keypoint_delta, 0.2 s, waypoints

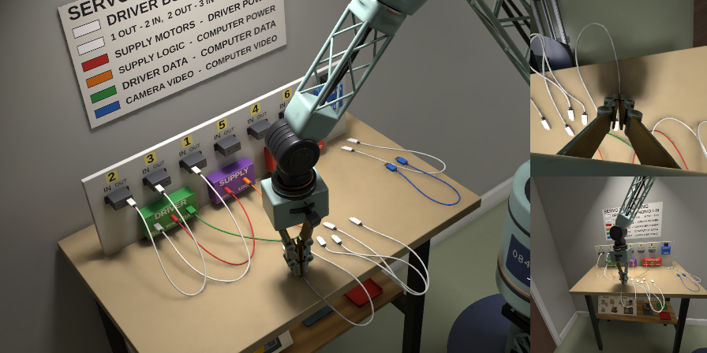R -14 1173 1113, -1 100 4, -94 1 -33, 3. Base. Camera 1198, -5 64 77, 100 8 0

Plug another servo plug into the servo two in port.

R493499482496500495503500502 B500500500
